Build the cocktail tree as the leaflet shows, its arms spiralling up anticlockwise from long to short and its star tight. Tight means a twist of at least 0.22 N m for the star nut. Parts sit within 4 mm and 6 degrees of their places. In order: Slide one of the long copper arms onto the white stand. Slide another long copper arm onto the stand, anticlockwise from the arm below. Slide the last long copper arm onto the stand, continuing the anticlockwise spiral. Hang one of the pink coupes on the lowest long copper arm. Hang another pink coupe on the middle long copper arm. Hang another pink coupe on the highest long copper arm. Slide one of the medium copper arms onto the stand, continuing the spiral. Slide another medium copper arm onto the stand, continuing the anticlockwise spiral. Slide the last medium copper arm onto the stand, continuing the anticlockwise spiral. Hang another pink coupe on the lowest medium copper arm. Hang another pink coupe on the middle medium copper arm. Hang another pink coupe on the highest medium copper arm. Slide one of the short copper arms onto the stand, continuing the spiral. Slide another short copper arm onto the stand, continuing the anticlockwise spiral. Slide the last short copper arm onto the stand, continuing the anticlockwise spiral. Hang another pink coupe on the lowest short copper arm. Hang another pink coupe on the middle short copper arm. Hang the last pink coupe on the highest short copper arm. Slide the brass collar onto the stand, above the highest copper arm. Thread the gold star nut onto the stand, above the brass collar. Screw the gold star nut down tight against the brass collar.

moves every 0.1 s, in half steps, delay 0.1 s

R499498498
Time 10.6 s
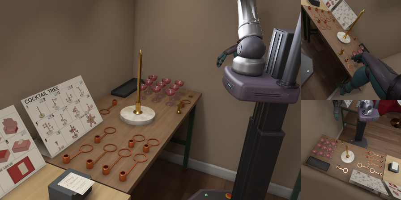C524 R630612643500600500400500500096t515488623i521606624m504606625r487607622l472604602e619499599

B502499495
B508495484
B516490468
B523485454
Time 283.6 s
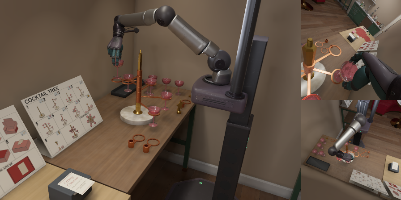C524 R461606613500600499486499401066t516506624i524587625m506587625r490543556l478541551e524537581

R501500502499500496500
R501504502
R501506502
R502510500
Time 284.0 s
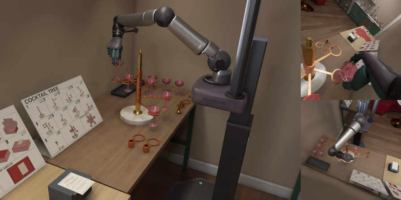C524 R461607613502600499486499401066t516506624i524587625m506587625r490543556l478541551e523538582

R502512500
R504514501
R504512501
R504512501
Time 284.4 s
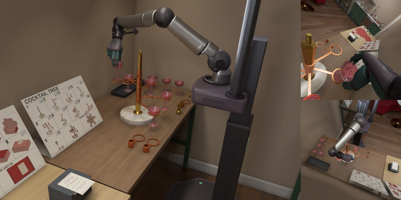C524 R461609613502600499486499401066t516506624i524587625m506587625r490543556l478541551e523539582

R504512499
R502514499t499512500m500494500
R502516499
R502520500
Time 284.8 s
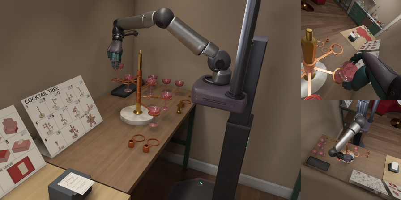C524 R461612613502600499486499401066t516506624i524587625m506587625r490543556l478541551e522539582

R504520501
R504514501
hold
hold
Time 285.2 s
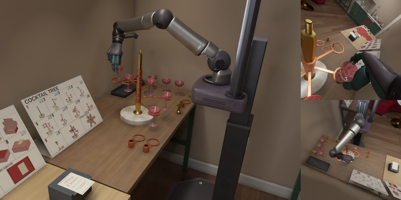C524 R461615613502600499486499401066t515506624i524587625m507588626r490543556l478541551e521541582

hold
R502504500
R502510500
R502520500
R502528499
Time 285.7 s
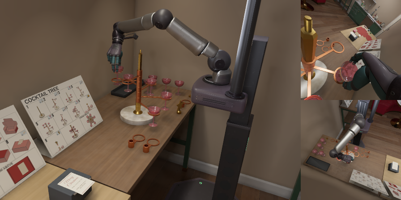C524 R461616612502600499486499401066t515506624i524587625m507588626r490543556l478541551e521541582

R502536499t502512500
R502540500e485522500
R504538501e485524500
R504536501
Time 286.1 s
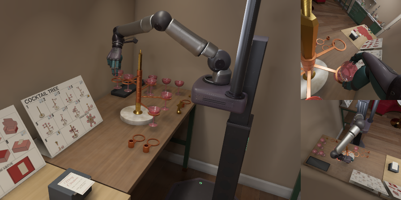C524 R461623612502600499486499401066t516506624i524587625m507587626r490543556l478541551e520543582

R504528501
R502518500
R504512501
R504510501
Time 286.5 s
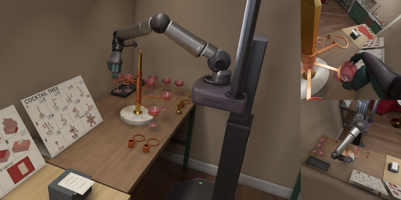C524 R461628612502600499486499401066t516506624i524587625m507587626r490543556l478541551e518546582

Rt499512500
R502504500
hold
R502500500
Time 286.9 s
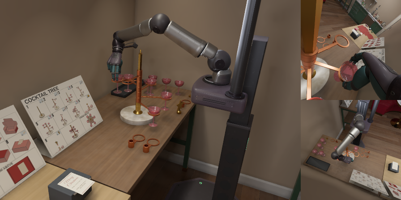C524 R461629612502600499486499401066t515506624i524587625m507587626r490543556l478541551e518547582

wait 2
Rt501509500i500496500m500495499
Rt500503500i500499500m500498500
Rt500499500i500501500m500501500
Rt500497500i500503500m500503500
Rt500495500i500505500m500505500
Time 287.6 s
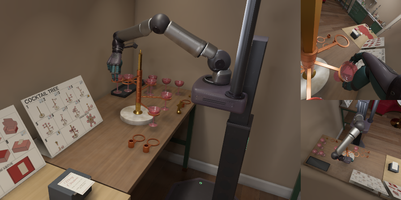C524 R461629612502600499486499401069t515504624i524588625m507589626r490543556l478541551e518547582

Rt501488500i500512500m500514499r500499502l500500503
Rt500488500i500510501m500512500r500498506l500499503
Rt500492500m500508500r500499504l501498506
Rt500498500i500502500r500499503
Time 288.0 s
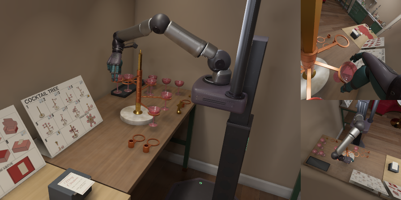C524 R461629612502600499486499401095t515491624i524601626m507602625r490541561l478540555e518547582

Rr500500502l500500503
Rl500500502
Rr500500502l500500502
Rr500500502
hold
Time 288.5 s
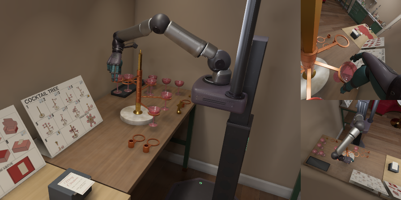C524 R461629612502600499486499401095t515492624i524601626m507602626r490541564l479539559e518547582

Rr500500502
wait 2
R504490501r500499501
R504480501
R502466500
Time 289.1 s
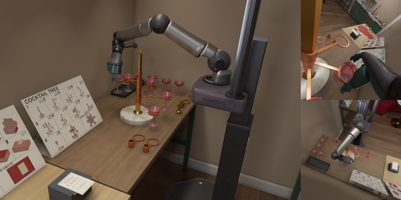C524 R461628612502600499486499401095t515492624i524601626m507602626r490540566l479540559e518547582

R502452500500500502500
R502436509500502502500
R503426521501506502500e515476506
R509436552501516502500e513484522
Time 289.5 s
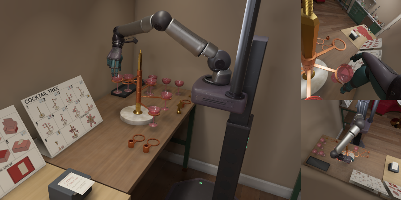C524 R461619614501600499484499401095t515492624i524601626m507602626r490540566l479540559e521542583

R516454583501524502500e510494540
R518478606500532500500e507508560
R518496614500534500500e505518567
R520506615500536500500e505524569
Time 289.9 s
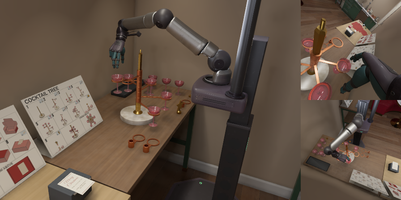C524 R463613627500600500471500404095t515492624i524601626m507602626r490540566l479540559e522541588

R524510614500536500500e507524568
R531514613500536500500e510524567
R533518612500538500500e514524566
R538522609500538500500e517522562
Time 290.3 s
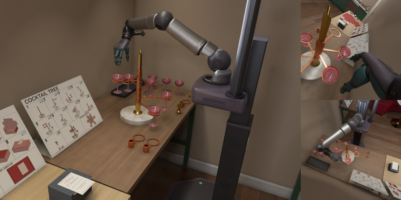C524 R467615646500600499452500413095t515492624i524601626m507602626r490540566l479540559e523545599

R541524606500538500500e518522558
R546528603502538500500e519522556
R550532602502540500500e520522553
R555534599502540500500e520522551
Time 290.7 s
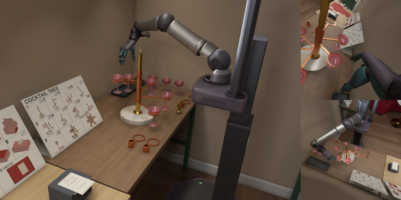C524 R474620666500600499431500428095t515492624i524601626m507602626r490540566l479540559e527549612

R558534595502540500500e521520549
R561538592500540500500e522522549
R563542591500540500500e522524549
R564542589500540500500e525526548
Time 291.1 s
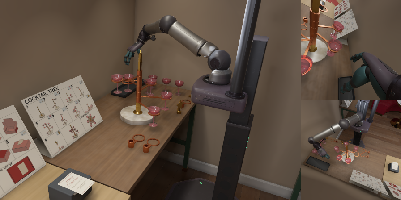C524 R483626680500600499417500444095t515492624i524601626m507602626r490540566l479540559e530552618

R566542589502538500500e527528548
R566544589502538500500e529530549
R566544589502538500500e531534549
R564548587500538500500e533538550
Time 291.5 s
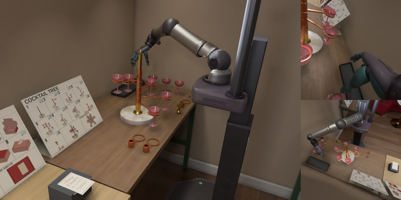C524 R495635698500600499406500467095t515492624i524601626m507602626r490540566l479540559e536558629

R561554584502538500500e533544550
R555564576502534500500e531550547
R545576565502530500500e526558542
R535582550502522500500
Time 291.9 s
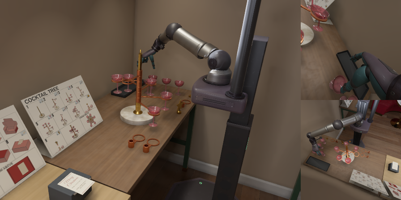C524 R505645712500600499401500487095t515492624i524601626m507602626r490540566l479540559e542566637

R524584535502516500500
R514576518
R508564508
R502548500
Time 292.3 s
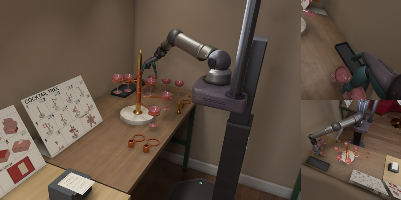C524 R508659717500600500400500494095t515492624i524601626m507602626r490540566l479540559e544575641

R503532497500500500500
R501516496
hold
hold
